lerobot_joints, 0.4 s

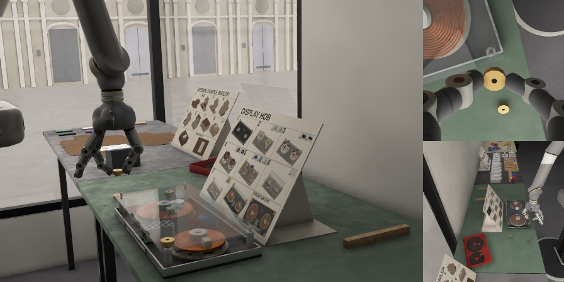R joints 12 23 17 140 -26 22 -135, 401 22 987, 1 0 -100, -88 47 0, 23, tips 0 -23 175, 30 99 175, 0 23 177, -30 106 172. Torso joints 897. Base. Camera -5 -1200 1292, 49 85 -19, 86 -50 -4
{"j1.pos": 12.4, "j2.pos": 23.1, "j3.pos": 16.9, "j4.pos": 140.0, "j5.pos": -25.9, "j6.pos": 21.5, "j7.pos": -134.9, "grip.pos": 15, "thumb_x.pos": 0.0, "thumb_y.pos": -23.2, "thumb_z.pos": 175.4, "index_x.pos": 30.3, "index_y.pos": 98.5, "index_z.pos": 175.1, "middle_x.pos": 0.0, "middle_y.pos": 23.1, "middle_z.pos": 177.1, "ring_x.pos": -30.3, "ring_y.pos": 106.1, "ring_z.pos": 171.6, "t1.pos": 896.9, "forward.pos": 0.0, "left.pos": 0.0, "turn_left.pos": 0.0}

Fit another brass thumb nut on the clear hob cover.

{"j1.pos": 14.0, "j2.pos": 25.9, "j3.pos": 16.3, "j4.pos": 140.3, "j5.pos": -30.4, "j6.pos": 18.4, "j7.pos": -140.5, "grip.pos": 6, "thumb_x.pos": 0.0, "thumb_y.pos": -15.7, "thumb_z.pos": 173.2, "index_x.pos": 30.3, "index_y.pos": 98.2, "index_z.pos": 175.2, "middle_x.pos": 0.0, "middle_y.pos": 11.7, "middle_z.pos": 173.6, "ring_x.pos": -30.3, "ring_y.pos": 107.9, "ring_z.pos": 170.7, "t1.pos": 897.0, "forward.pos": 0.0, "left.pos": 0.0, "turn_left.pos": 0.0}
